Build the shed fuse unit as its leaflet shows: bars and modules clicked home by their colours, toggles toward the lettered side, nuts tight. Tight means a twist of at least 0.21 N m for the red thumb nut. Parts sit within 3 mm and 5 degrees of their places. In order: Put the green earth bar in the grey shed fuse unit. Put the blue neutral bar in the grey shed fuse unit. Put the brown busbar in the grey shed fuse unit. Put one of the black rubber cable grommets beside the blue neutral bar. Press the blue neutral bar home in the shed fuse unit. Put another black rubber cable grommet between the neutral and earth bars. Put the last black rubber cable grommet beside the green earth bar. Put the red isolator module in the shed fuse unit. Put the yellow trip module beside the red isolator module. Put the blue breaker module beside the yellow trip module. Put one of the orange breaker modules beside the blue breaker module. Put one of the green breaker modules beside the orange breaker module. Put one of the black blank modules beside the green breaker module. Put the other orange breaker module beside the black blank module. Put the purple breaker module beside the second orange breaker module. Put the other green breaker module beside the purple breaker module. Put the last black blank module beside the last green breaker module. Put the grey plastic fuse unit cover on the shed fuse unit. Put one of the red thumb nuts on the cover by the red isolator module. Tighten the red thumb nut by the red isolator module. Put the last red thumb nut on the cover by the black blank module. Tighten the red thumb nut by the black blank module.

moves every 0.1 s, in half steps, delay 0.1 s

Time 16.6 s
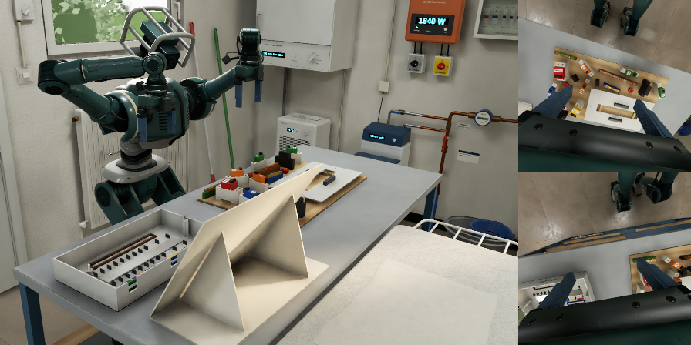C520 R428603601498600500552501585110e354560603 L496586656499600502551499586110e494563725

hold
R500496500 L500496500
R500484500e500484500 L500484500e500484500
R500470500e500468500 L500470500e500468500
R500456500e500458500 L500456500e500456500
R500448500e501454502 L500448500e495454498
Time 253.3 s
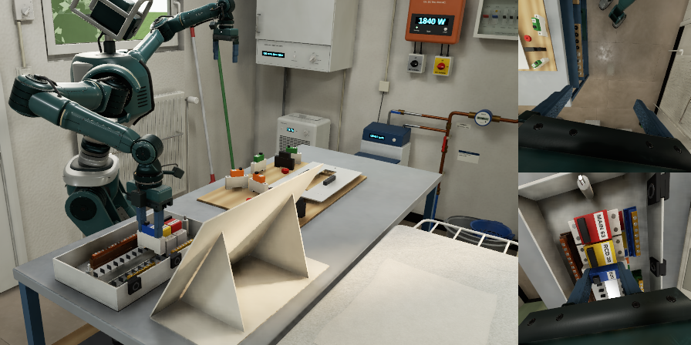C520 R437641520499600502584502445044e370559531 L468563763498600499430499571110e400535780

hold
R502502499
R500504500
R500506500
R500504500
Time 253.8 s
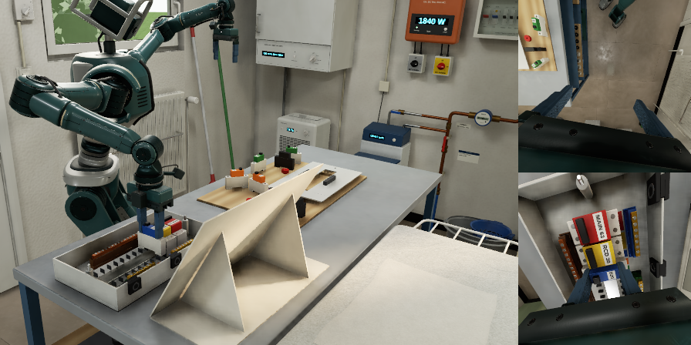C520 R438642520499600502584502445044e371560531 L468563763498600499430499571110e400535780

R500504500
hold
R500502500
hold
hold
hold
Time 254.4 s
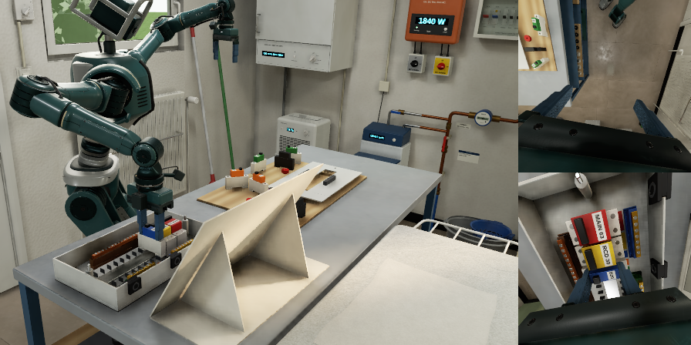C520 R438643520499600502584502445044e371560531 L468563763498600499430499571110e400535780

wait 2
R498502501
hold
R498504501
R500506500
R500510500
R500510500
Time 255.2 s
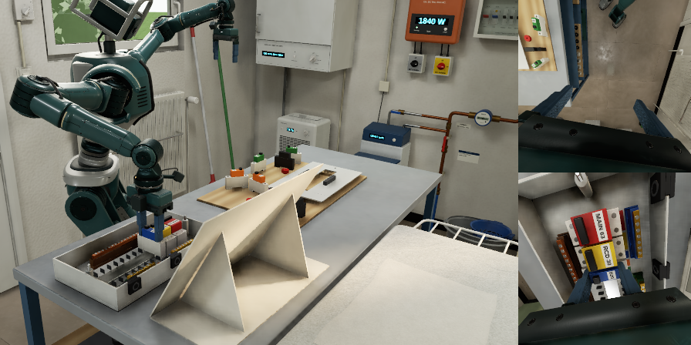C520 R437645520499600502584502445044e371560531 L468563763498600499430499571110e400535780

R500510500
R500512500
R500514500
hold
R500516500
hold
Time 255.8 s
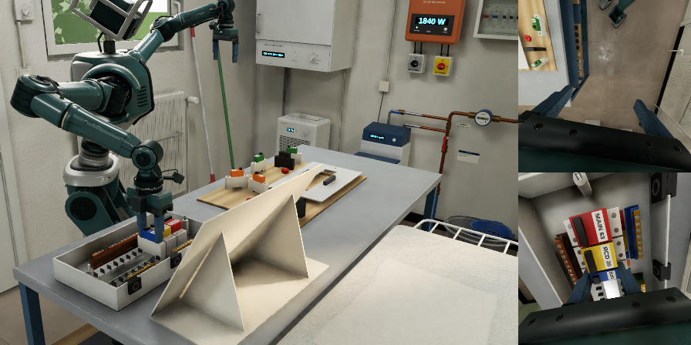C520 R437645520499600501584501445044e372560531 L468563763498600499430500571110e400535780

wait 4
R500512500
R500506500
R500502500
R500500500
R500498500
hold
hold
hold
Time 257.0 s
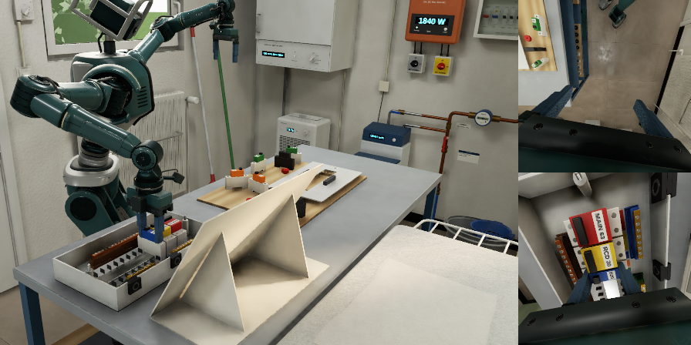C520 R437645520499600501584501445044e371560531 L468563763498600499430499571110e400535780

hold
hold
hold
R500498500500500500514
R500498500500500500512
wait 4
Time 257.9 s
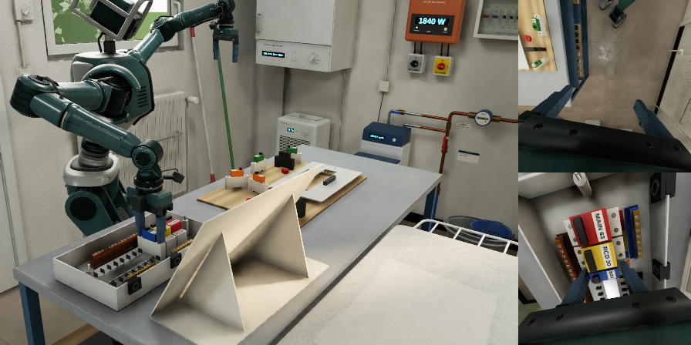C520 R437645520499600501584501445056e371560531 L468563763498600499430499572110e400535780

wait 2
R500492500
R500482500
R498466501
R501454504e485498506
R508458514
R516468526502502499500
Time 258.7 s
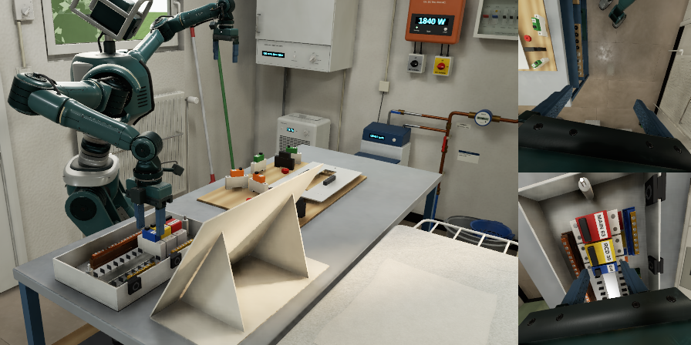C520 R438637520500600501584501445056e369559532 L468563763498600499430499571110e400535780

R528484545500504500500
R541494564500506500504
R552500581500506500500
R555500590500506500500
R557500594500508500500
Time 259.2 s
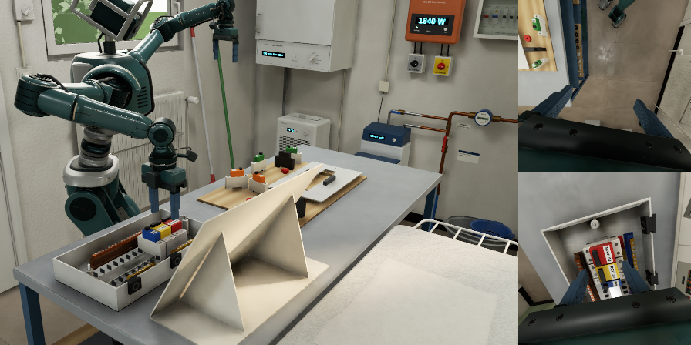C520 R447634536500600501581501442060e378560529 L468563763498600499430499571110e400535780

R557500594500508500500
R559500595502506499500
R559502593502506499500
R558502596500508500500
R557502594500508500500
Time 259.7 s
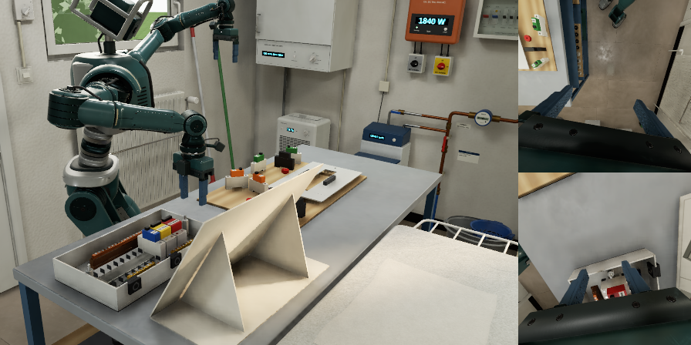C520 R462634560500600502577501436060e400569527 L468563763498600499430499572110e400535780

R557500594500506500500
R557500594500506500500
R558500596500508500500e603536534
R556502592500508500505
R557500594500506500500
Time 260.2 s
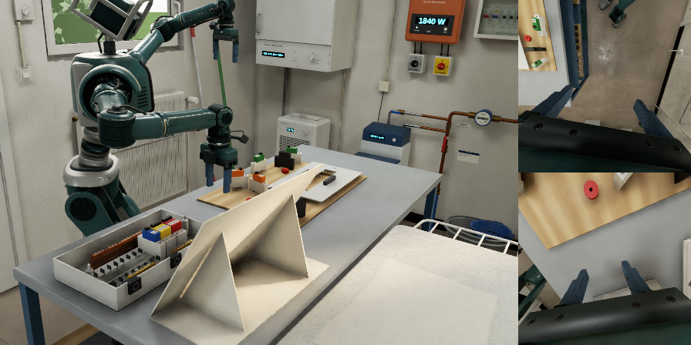C520 R477634585499600501573501431061e427579535 L468563763498600499430499572110e400535780

R557502594502506499500
R559500593501508497497
R558500591499508498500e583514571
R556502592500506500500
R557504590500506500500
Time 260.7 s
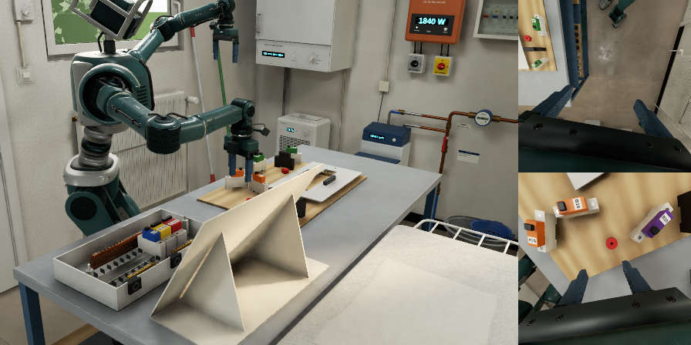C520 R492634610499600501568501427062e450585552 L468563763498600499430499571110e400535780

R551510583502506499500
R541514570501506497500
R530512551
R518506532499502498505
R509500514
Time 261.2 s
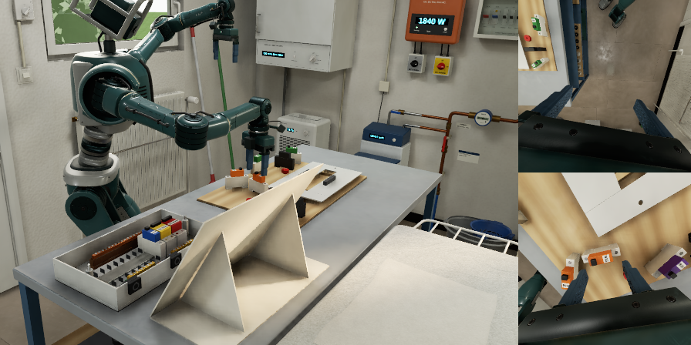C520 R503637628500600502565501424063e460587568 L468563763498600499430499572110e400535780

R503500503500500500497
hold
R500500500
hold
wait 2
R501504502500500500497
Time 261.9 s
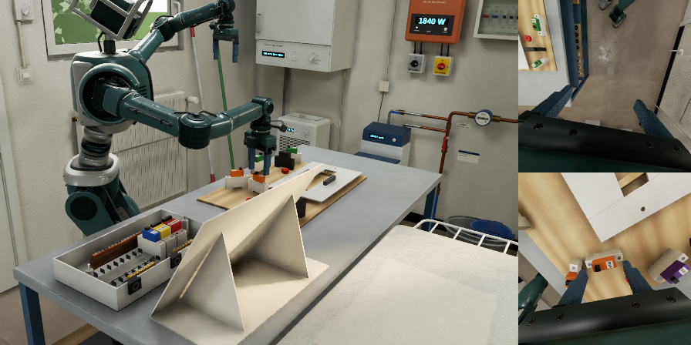C520 R504637629500600501565501424064e461587569 L468563763498600499430499571110e400535780

R501510502500498500500
R501520502
R501526502
R501530502
R498528501
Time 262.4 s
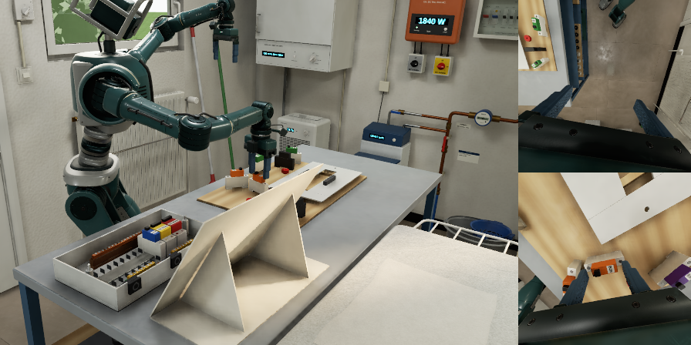C520 R504642629500600501565501424061e460589569 L468563763498600499430499571110e400535780

R498522501
R500514500
hold
hold
R500500500500500500471
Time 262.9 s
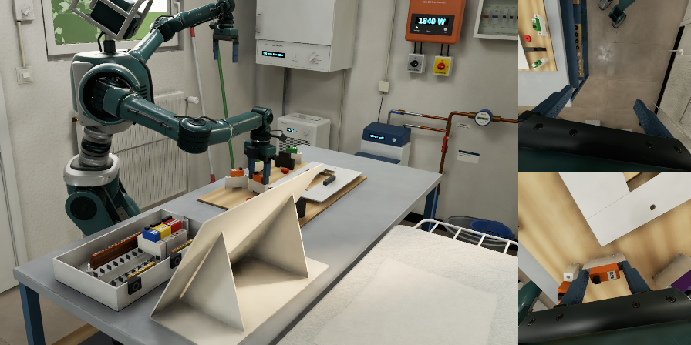C520 R504645629500600501565501424061e460591569 L468563763498600499430499571110e400535780

hold
hold
hold
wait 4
R500492500
R500480500
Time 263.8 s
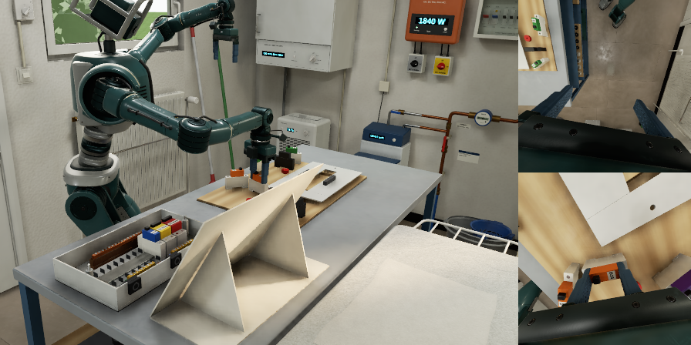C520 R504645629500600501565501424044e460590569 L468563763498600499430499571110e400535780

R500460500
R500444500
R500428500
R498426494
R488438481500498500500
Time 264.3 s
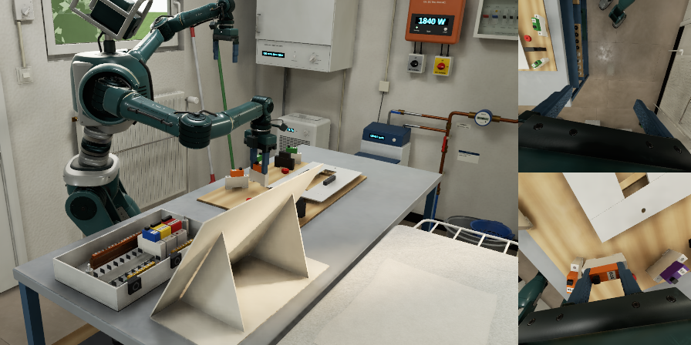C520 R504632629500600502565501424044e461585569 L468563763498600499430499571110e400535780

R478456464500496500500
R465474441500496500500
R453490421500496500500
R445498410501494502500
R443500406501492502500
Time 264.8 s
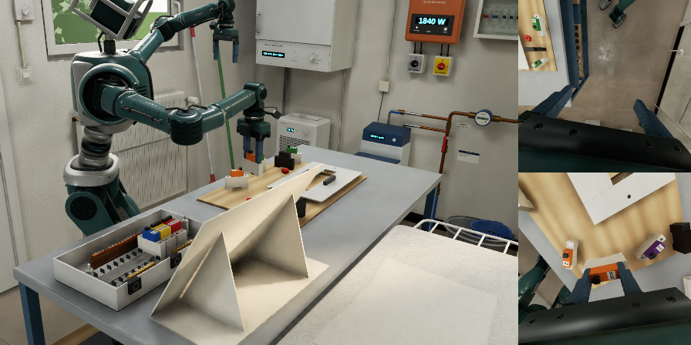C520 R496624615501600502568501427044e451582553 L468563763498600499430499572110e400535780

R442500404
R441500405500494500500
R441500407500492500500
R441500405498492501500
R441500405499494503500
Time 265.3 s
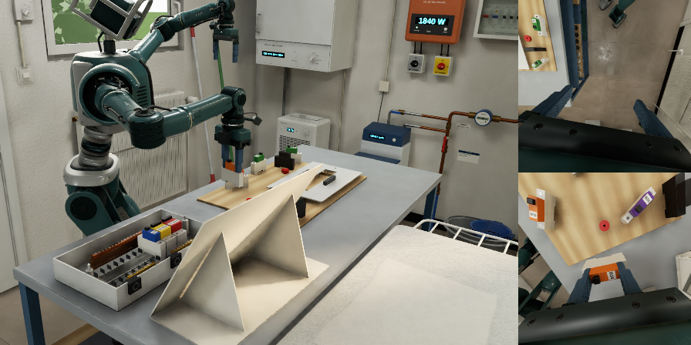C520 R480624590500600502573501431044e427577535 L468563763498600499430499571110e400535780

R441500407501494502500
R441500407500494500500
R441500405500494500500e391468477
R442498404500494500500e394472486
R444498403500494500500
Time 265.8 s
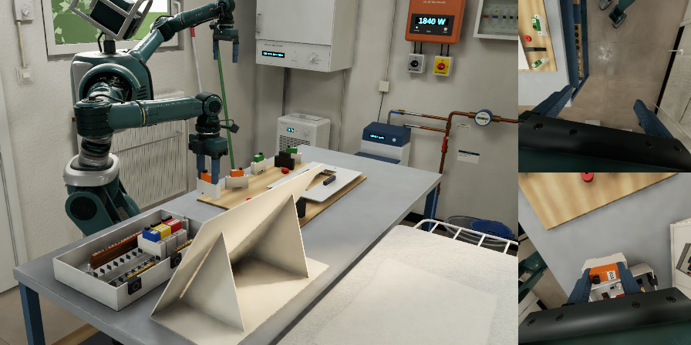C520 R465624565500600502576501435044e399569527 L468563763498600499430499571110e400535780

R443498406500494500500
R441500407499492503500
R441498405498492501500
R442500404500494500500
R442500404500494500500
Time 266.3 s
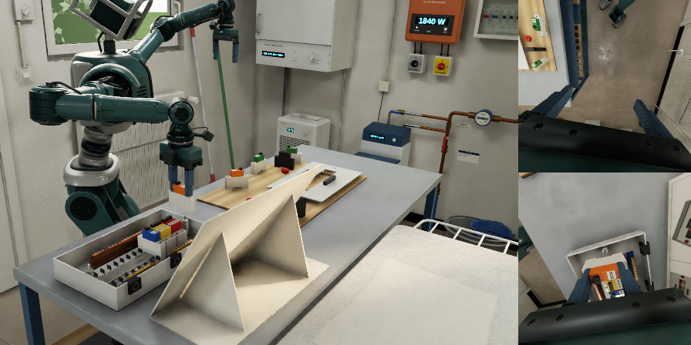C520 R450624540500600502580501440044e375562529 L468563763498600499430499572110e400535780

R442498402498494501500e441492518
R446498414498494501500e453498516
R455500425500494500500
R466510444
R481524467
